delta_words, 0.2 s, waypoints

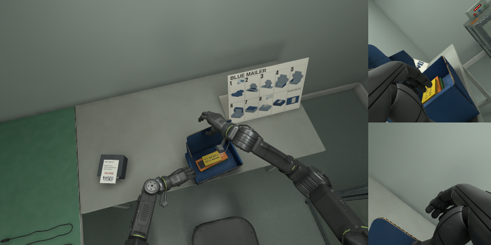R 56 821 342, -42 89 14, -43 -34 84, 45, tips 13 10 104, 17 68 105, 4 69 105, -10 69 102, -23 71 92. L -13 1055 172, 43 88 20, -80 47 -38, 61, tips 12 -2 105, 17 -76 105, 3 -76 105, -11 -77 102, -23 -76 91. Base. Camera 1947, -3 92 40, 100 3 0

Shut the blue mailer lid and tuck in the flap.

R right 2 down 27 tipaway 0 close 1t500500500i500499500m500499500r500500500l500500500 L down 20 tipaway 0t500500500i500500500m500500500r500500500l500499500 B499500500
